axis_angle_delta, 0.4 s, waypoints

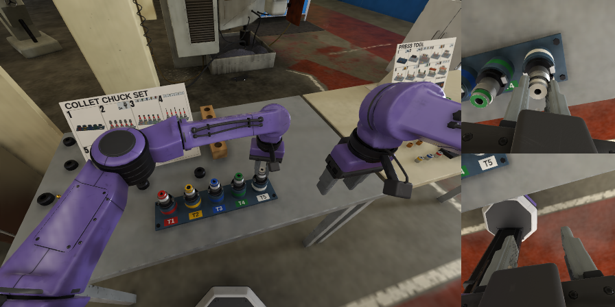R 356 -248 1104, 1 0 -100, 19 -98 0, 59. L 492 -106 976, -1 0 -100, -16 -99 0, 24. Base. Head 0 49. Camera 128 0 1473, 66 0 -75, 0 -100 0

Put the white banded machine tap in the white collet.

right position: 0.0 0.0 0.0; rotation: 0.09 0.17 0.98 0.1
left position: -0.1 0.0 0.0; rotation: 0.01 -1.00 0.00 0.5; gripper: 4.3
base: 0.0 0.0 0.0
